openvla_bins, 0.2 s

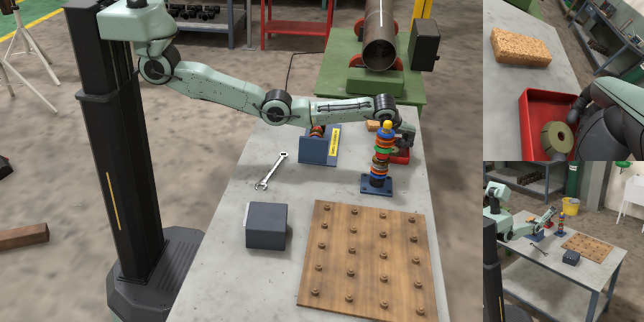R 553 -35 1623, 6 83 56, 80 -38 48, 30, tips 22 22 129, 22 90 131, 8 53 89, -13 48 80. Base. Camera 894, -2 -83 -56

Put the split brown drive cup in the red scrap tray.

128 114 119 128 128 128 67 128 127 129 127 129 129 128 128 128 128 128 128 128 128 128
